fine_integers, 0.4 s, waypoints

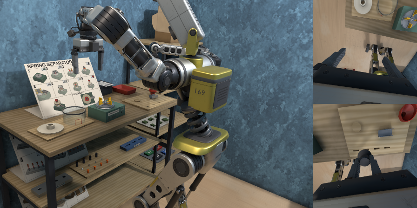R 446 -264 161, 0 0 -100, 13 -99 0, 28. L 321 326 332, 0 0 -100, 0 -100 0, 110. Base. Camera -536 1004 573, 56 -76 -33, -79 -61 8
44638,-26382,16069,31304,2070,-30,2804,32058,32590,33199,31413,-13,0,11000,0,0,0

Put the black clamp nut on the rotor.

47139,-11116,16546,30671,6732,-57,1804,32065,32598,33169,31410,-13,3,11000,0,-1,-1
